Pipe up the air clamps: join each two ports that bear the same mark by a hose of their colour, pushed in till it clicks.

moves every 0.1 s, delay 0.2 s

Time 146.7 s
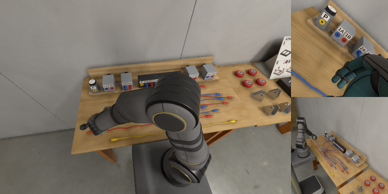C555 R450646323493600502497498600022t513522604i520556605m505557605e511545284 E491555

R500499498
hold
hold
hold
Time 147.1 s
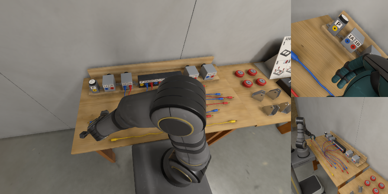C555 R449646319494600502485497599022t513522604i520556605m505557605e513544281 E491555

hold
hold
R500500502
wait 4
B500504500
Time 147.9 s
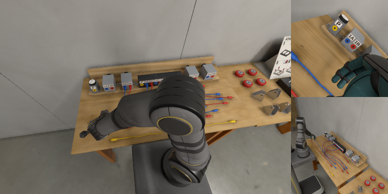C555 R449646319494600502485497599022t513522604i520556605m505557605e512544282 E491555

B499516500
B499533500
R497500500500500500500 B499546500
B499552500
B498549500
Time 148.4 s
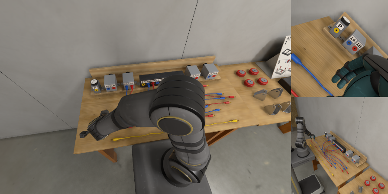C555 R448646319494600502485497599022t513522604i520556605m505557605e509544281 E491555

R502499500 B499538500
B499520500
hold
hold
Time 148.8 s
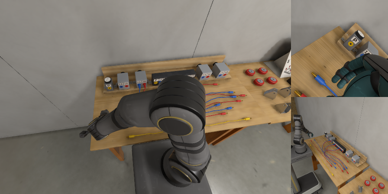C555 R449646319494600502485497599022t513522604i520556605m505557605e514544282 E491555

hold
hold
hold
hold
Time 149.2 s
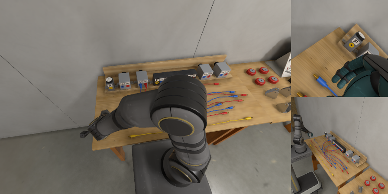C555 R449646319494600502485497599022t513522604i520556605m505557605e512544282 E491555

R501515501
R501530501
R501541501
R501539502
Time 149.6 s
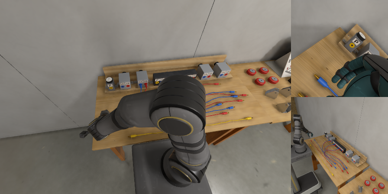C555 R449648319494600502485497599022t513522604i520556605m505557605e510545284 E491555

R501527501
hold
hold
hold
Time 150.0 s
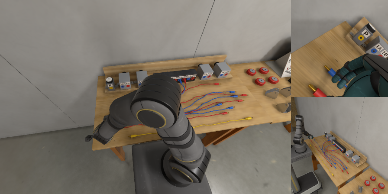C555 R449661319494600502485497599022t513522604i520556605m505557605e503550288 E491555

R501504501
R501508500
R501514500500499500500
R501517500
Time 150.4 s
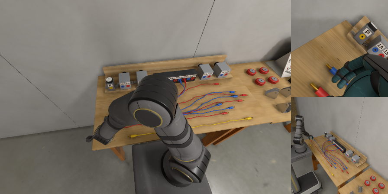C555 R449661319494600502485497599022t513522604i520556605m505557605e502550288 E491555

R501517501
R501514501
R501508501
hold
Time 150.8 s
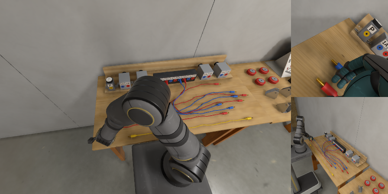C555 R449667319494600502484497599022t513522604i520556605m505557605e499553290 E491555

hold
Rt500502500i500498500m500497500
Rt500504500i500496500m500495500
R501500500500501500500i500495500m500495500
Rt500505500i500495500m500495500
